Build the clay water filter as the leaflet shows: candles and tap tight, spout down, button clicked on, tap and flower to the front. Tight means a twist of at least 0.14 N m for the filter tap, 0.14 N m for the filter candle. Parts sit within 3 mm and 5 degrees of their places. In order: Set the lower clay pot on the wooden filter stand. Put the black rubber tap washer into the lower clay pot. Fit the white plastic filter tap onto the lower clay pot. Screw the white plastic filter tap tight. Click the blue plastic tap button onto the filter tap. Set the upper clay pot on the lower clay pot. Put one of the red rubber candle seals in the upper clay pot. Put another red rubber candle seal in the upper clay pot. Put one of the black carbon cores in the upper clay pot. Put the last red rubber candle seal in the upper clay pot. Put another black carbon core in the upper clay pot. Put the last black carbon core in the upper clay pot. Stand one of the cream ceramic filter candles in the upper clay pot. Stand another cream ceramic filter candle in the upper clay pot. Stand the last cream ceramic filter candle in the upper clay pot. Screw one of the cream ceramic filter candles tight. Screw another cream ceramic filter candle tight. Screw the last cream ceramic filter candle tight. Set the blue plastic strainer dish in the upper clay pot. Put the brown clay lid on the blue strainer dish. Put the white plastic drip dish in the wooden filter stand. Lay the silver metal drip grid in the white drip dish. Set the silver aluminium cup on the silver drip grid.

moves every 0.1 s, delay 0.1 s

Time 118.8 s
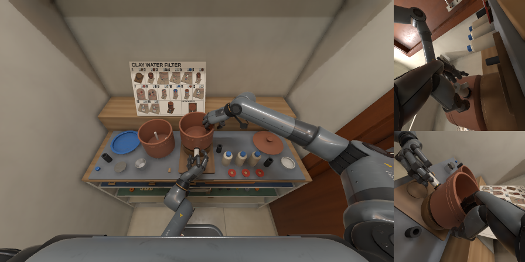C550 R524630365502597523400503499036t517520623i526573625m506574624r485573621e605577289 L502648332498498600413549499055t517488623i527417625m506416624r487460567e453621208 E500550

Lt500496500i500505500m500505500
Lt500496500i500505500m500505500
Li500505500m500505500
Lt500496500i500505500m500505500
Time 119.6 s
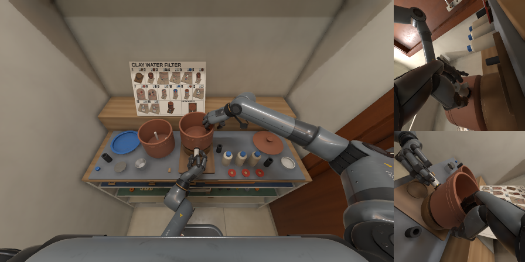C550 R524630365502597523400503499036t517520623i526573625m506574624r485573621e605577289 L502648332498498600413549499035t517480623i526429625m506428624r487460567e453621209 E500550

Lt500497500i500505500m500505500
Lt500496500i500505500m500505500
Lt500496500i500505500m500505500
Lt500496500i500505500m500505500
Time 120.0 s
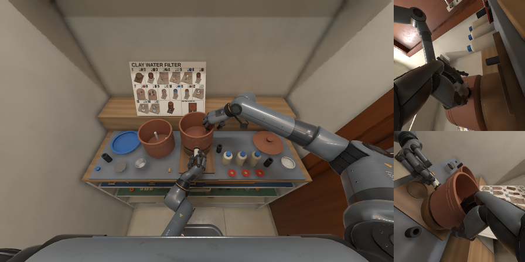C550 R524630365502597523400503499036t517520623i526573625m506574624r485573621e605577289 L502648332498498600413549499025t517476623i525435625m506434624r487460567e453621209 E500550

Lt500496500i499505500m500505500
Lt500496500i500500499m500499500
Lt500499500i500502499m500501499
Lt501491498i499506498m500506498r500500499
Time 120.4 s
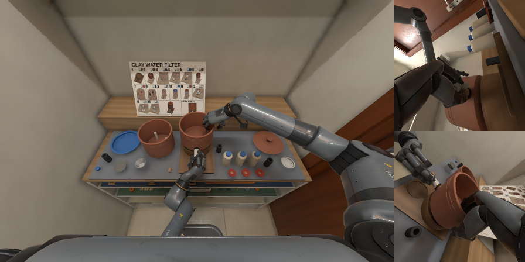C550 R524630365502597523400503499036t517520623i526573625m506574624r485573621e605577289 L502648332498498600413549499020t517473624i525437625m506436625r487460567e453621209 E500550

Lt501483495i499512497m500511496r500500497
Lt502478493i499514496m500513495
Lm500511495r500500497
Lt502478493i499513496m500512495r500500497
Lr500500497
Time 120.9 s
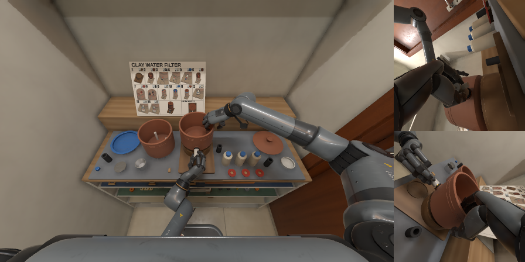C550 R523630365502597523400503499036t517520623i526573625m506574624r485573621e604577289 L502648332498498600413549499017t517472623i525439625m506438624r487460563e453621209 E500550

Lr500500497
Lr500500497
hold
Lm500511495r500499498
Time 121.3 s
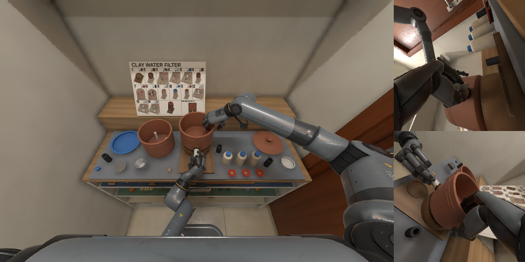C550 R523630365502597523400503499036t517520623i526573625m506574624r485573621e604577289 L502648332498498600413549499017t517472623i525439625m506438624r487460559e452621209 E500550

hold
hold
L499500500500500503500r500499499
L499500500500500506500
L499500500500500507500
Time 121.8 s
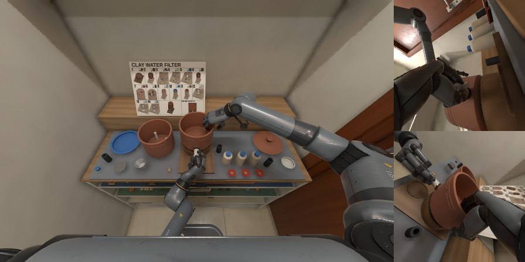C550 R523630365502597523400503499036t517520623i526573625m506574624r485573621e604577289 L502648332498498600411546500017t517472623i525439625m506438624r487458557e452621208 E500550

L499500500500500509500
L499500500500500513500
L499500500500500517500
L499500500501500521500
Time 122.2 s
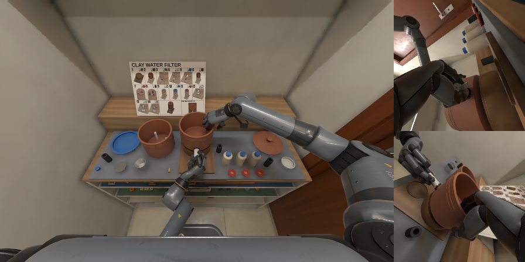C550 R523630365502597523400503499036t517520623i526573625m506574624r485573621e604577289 L501648332499498600405531500017t517472623i525439625m506438624r487458557e450620207 E500550

L499500500500500524500
L499500500500500525500
L499500500500500524500
L499500500500500524500
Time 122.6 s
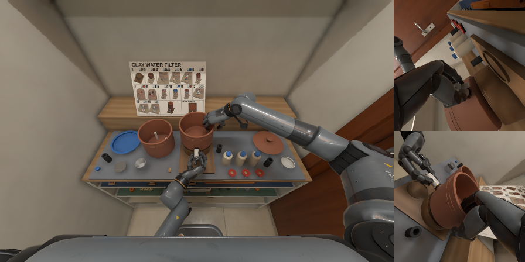C550 R524630365502597523400503499036t517520623i526573625m506574624r485573621e604577289 L501648332500498600400495500017t517472623i525439625m506438624r487458557e444620206 E500550

L499500500500500525500
L499500500500500525500
L499500500501500524500
L499500500501500524500
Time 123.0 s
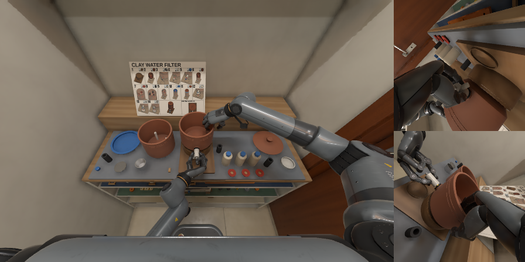C550 R523630365502597523400503499036t517520623i526573625m506574624r485573621e604577289 L500648332500498600409458500017t517472623i525439625m506438624r487458557e434621212 E500550

L499500500500500524500e474501530
L499500500500500524500e480500529
L499500500500500524500e489501527
L499500500500500525500e496502524
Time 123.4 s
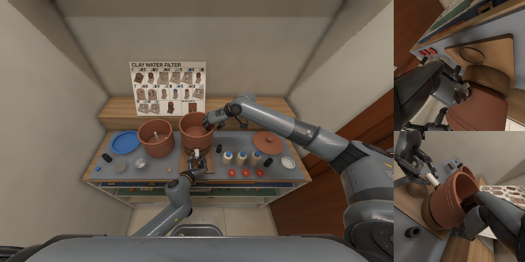C550 R524630365502597523400503499036t517520623i526573625m506574624r485573621e605577289 L500648332501498600431428499016t517472623i525439625m506438624r487458557e425621224 E500550

L499500500500500525500e502503521
L499499500500500524500e507503518
L499499500500499524500
L500500500500499524500
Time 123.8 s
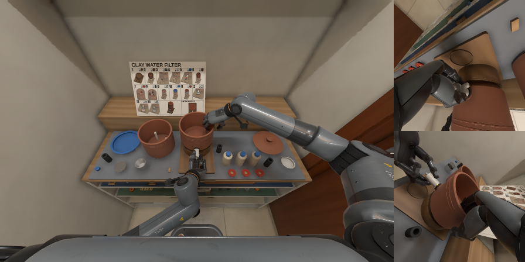C550 R524630364502597523400503499036t517520623i526573625m506574624r485573621e604577289 L499647332502499600463407500016t516472623i525439625m506438624r487458557e427623232 E500550

L500500500500500524500
L500499500500500525500
L500499500500499525500
L500499500500499524500
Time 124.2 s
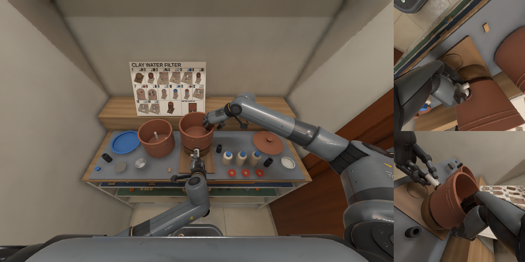C550 R524630365502597523400503499036t517520623i526573625m506574624r485573621e605577289 L499647332502500600500400500016t517472623i525439625m506439624r487458557e433624239 E500550

L500500500500500524500
L499500500500500524500
L499499500500500524500t504477493r500499499
L500499500500500524500
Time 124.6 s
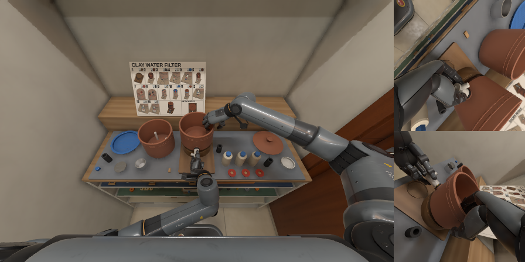C550 R524630365502597523400503499036t517520623i526573625m506574624r485573621e605577289 L499646332501501600537407500016t517472623i525439625m506439624r487458557e438624245 E500550

L500499500500500524500
L500499500500499524500
L500500500500499524500
L500499500500500524500
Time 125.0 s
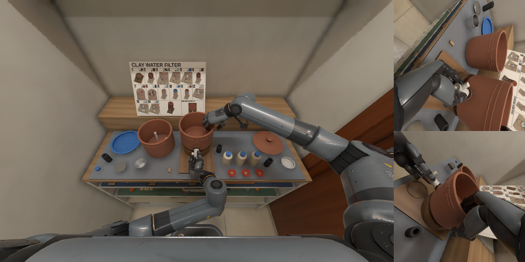C550 R524630364502597523400503499036t517520623i526573625m506574624r485573621e605577289 L499646332500502600569427501016t517472623i525439625m506439624r486457556e444624250 E500550

L500499500500500524500
L500499500500500522500
L500500500500500519500
L500500500500500514500
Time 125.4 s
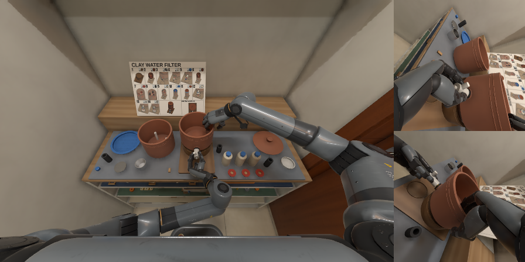C550 R524630364502597523400503499036t517520623i526573625m506574624r485573621e605577289 L500645332500502600590455501016t518472623i525439625m506439624r486457556e447623254 E500550

L500500500500500509500
L499500500500500505500
hold
Lt502478492m500510496
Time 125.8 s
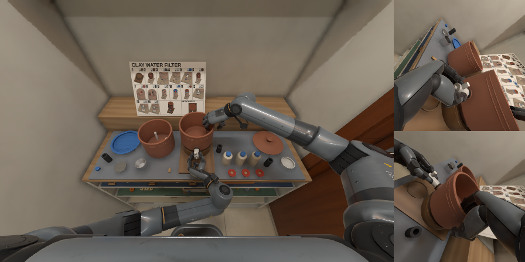C550 R524630365502597523400503499036t517520623i526573625m506574624r485573621e605577289 L500645332499502600594467501016t518472623i525439625m506439624r486457556e448622255 E500550

hold
Lt501483495i499510497m500507497
Lt500494499i500503499m500503499
Lt500501500i500499500m500499500
L500500500i500498500
Lt500501500i500498500m500498500
Lt500502500i500498500m500497500
Lt500505500i501493500m500493500r500501502
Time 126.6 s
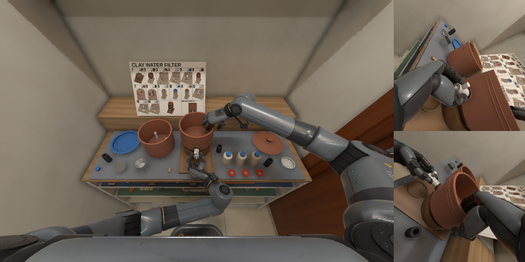C550 R524630365502597523400503499036t517520623i526573625m506574624r485573621e605577289 L500645332499502600594467501021t517475624i525437625m506437625r486457556e448622255 E500550

Lt500511500i501488500m500488500r500501505
Lt500514500i502484500m500484500r500501505
Lt500516500i502483500m500483500r500501505
Lt500517500i502483500m500483500r500501505
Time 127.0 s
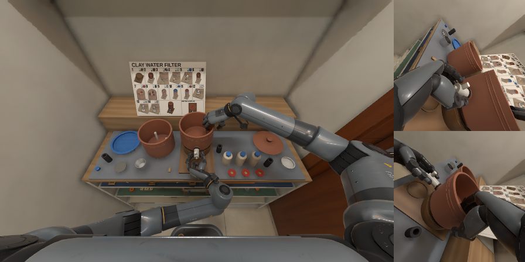C550 R524630365502597523400503499036t517520623i526573625m506574624r485573621e605577289 L500645332499502600594467501047t517486624i526423625m506422625r487458561e448622255 E500550

Lt500511500i501488500m500488500r500501504
Lt500505500r500501503
Lr500501502
L500500500500500499500
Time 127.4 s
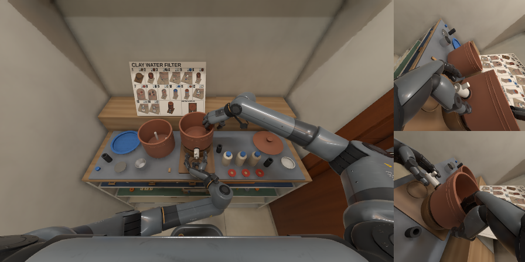C550 R524630365502597523400503499036t517520623i526573625m506574624r485573621e605577289 L500645332499502600594467501074t517499624i528408625m506408625r487460566e448622255 E500550

L500500500500500495500
L500500499500500491500
L500500499500500488500
L499500500500500486500
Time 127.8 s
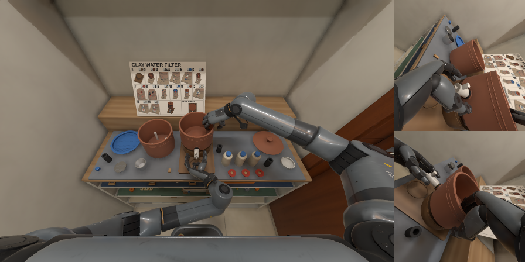C550 R524630365502597523400503499036t517520623i526573625m506574624r485573621e605577289 L500645332500502600590455501074t517499624i528408625m506408625r487460567e447623254 E500550

L499500500500500481500
L500500500500500475500
L500500500500500469500
L500501500500500465500
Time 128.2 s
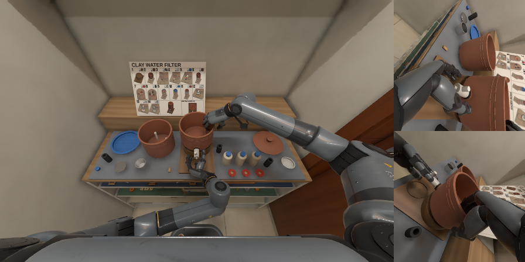C550 R524630364502597523400503499036t517520623i526573625m506574624r485573621e604577289 L499646332500502600567426501074t517499624i528408625m506408625r487460567e443624249 E500550

L499501499500500463500
L499500499500501463500
L500500500500501463500
L500500500500500464500
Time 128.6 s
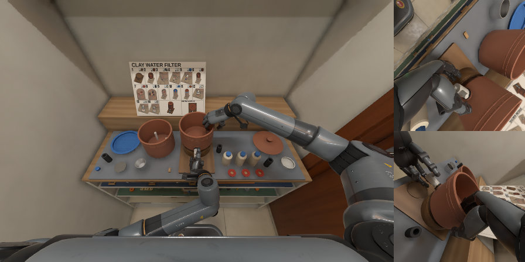C550 R524630365502597523400503499036t517520623i526573625m506574624r485573621e605577289 L499647332501501600515401500074t517499624i528408625m506408625r487460567e434624241 E500550

L500500500500500464500
L500501500500500463500e480496477
L500501499500501463500e482495476
L500501499500501464500e485494476
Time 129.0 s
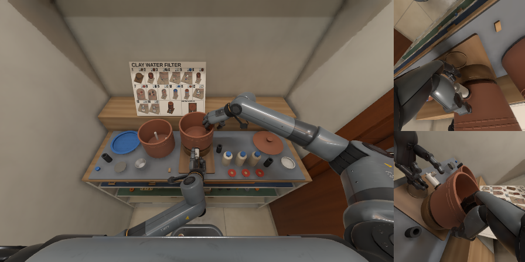C550 R524630364502597523400503499036t517520623i526573625m506574624r485573621e605577289 L499647332501500600460409500074t517499624i528408625m506408625r487460567e426622231 E500550

L500501500500500464500e492495473
L501501500500500463500e504497467
L502501500501501463500e522499459
L501501500501501464500e541499455
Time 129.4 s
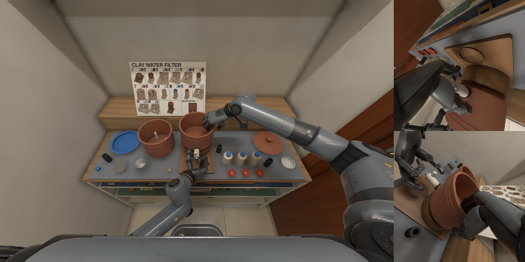C550 R524630364502597523400503499036t517520623i526573625m506574624r485573621e605577289 L500647332500499600416445499074t517499624i528408625m506408625r487460567e429621217 E500550

L500502499500501464500e551497461
L500501499500500464500e547496474
L500501499501500468500e534497488
L500501500501499472500
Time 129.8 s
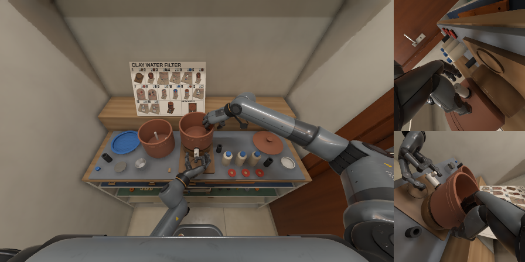C550 R523630365502597523400503499036t517520623i526573625m506574624r485573621e604577289 L501648332500498600400496500074t517499624i528408625m506408625r487460567e447620206 E500550

L500501500500500479500
L501500500500500486500
L501500500500500492500
hold
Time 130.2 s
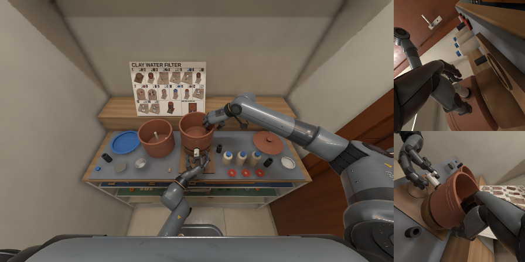C550 R524630365502597523400503499036t517520623i526573625m506574624r485573621e605577289 L501648332499498600402520500074t517499624i528408625m506408625r487460567e451620206 E500550

hold
Lt500498500m500503500
Lt500496500i500503500m500505500
hold
Lt499496500m500505500
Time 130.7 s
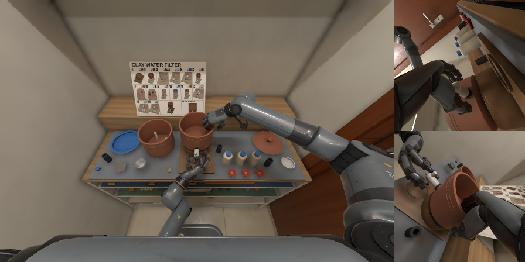C550 R524630365502597523400503499036t517520623i526573625m506574624r485573621e605577289 L501648332499498600402520500068t517496624i527410625m506412625r487460567e451620206 E500550

Lt499496500i500503500m500505500
Lt500496500m500505500
Lt500496500m500505500
Lt500496500i500503500m500505500
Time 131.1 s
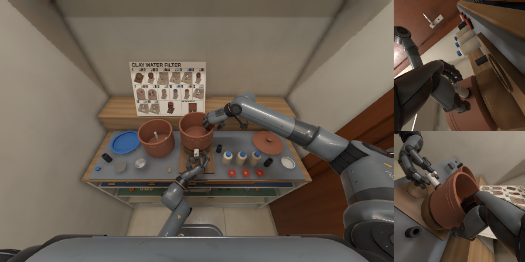C550 R524630365502597523400503499036t517520623i526573625m506574624r485573621e605577289 L501648332499498600402520500060t517492624i527413625m506418625r487460567e451620206 E500550

Lt500496500m500505500
Lt500496500i500503500m500505500
Lt500496500i500503500m500505500
Lt500496500i500503500m500505500
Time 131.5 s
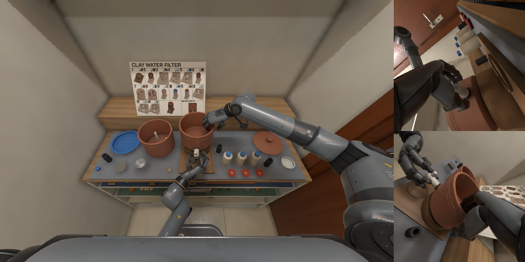C550 R524630365502597523400503499036t517520623i526573625m506574624r485573621e605577289 L501648332499498600402520500051t517487624i527416625m506424625r487460567e451620206 E500550

Lt500496500i500503500m500505500
Lt500496500i500504500m500506500
Lt500496500i500505500m500506500
Lt500496500i500505500m500506500
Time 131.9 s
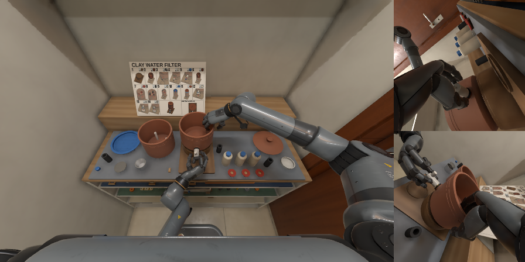C550 R524630365502597523400503499036t517520623i526573625m506574624r485573621e605577289 L501648332499498600402520500040t517483624i526421625m506431625r487460567e451620206 E500550

Lt500496500i499506500m500506500
Lt500496500i499506500m500506500
Lt500495500i499507500m500506500
Lt500495500i499507500m500501500
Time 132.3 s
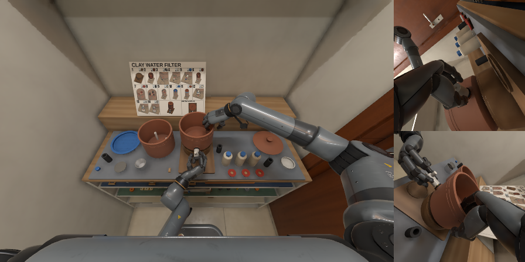C550 R524630365502597523400503499036t517520623i526573625m506574624r485573621e605577289 L501648332499498600402520500029t517478624i526428625m506437625r487460567e451620206 E500550

Lt500495499i499507499m500500499
Lt500495500i499507499
Lt500495500i499507500
Lt500501500
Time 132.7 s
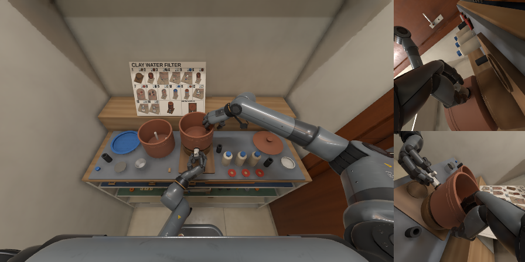C550 R524630365502597523400503499036t517520623i526573625m506574624r485573621e605577289 L501648332499498600402520500021t517473624i525436625m506436625r487460567e451620206 E500550

Lt500499500i500501500
Lt501490497i500503498m500505498r500500499
Lt502481495i499507497m500508497r500500497
Lm500508497
Lt501483495m500508497r500500497
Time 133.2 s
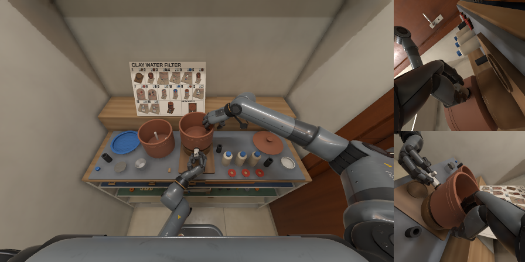C550 R524630364502597523400503499036t517520623i526573625m506574624r485573621e605577289 L501648332499498600402520500018t517472623i525438624m506436624r487460565e451620206 E500550

Lt501483495i499508498m500509497r500500497
Lr500500497
Lt502482495r500500497
Li499508497m500509496r500500497
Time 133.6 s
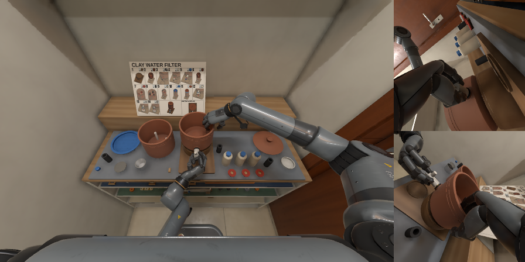C550 R524630364502597523400503499036t517520623i526573625m506574624r485573621e605577289 L501648332499498600402520500017t517471623i525438625m506437625r487460561e451620206 E500550

Lt502481494
Lr500499498
Lt502480494m500510496
Lr500499499
Lt502479493i499509497r500499499
Lr500499499
L500499500500500501500t502478493r500499499
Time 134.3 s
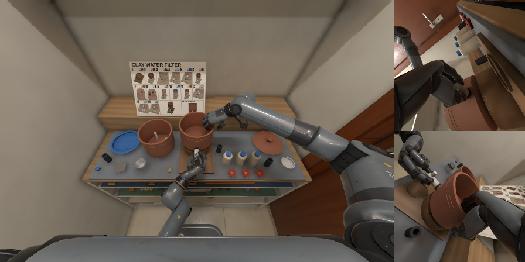C550 R524630364502597523400503499036t517520623i526573625m506574624r485573621e605577289 L501648332499498600402520500017t517471623i525439624m506437624r487458557e451620206 E500550

L500499500500500503500m500511496r500499499
L500499501500500505500i499510497
L500499501500500507500t502477492
L500499501500500509500
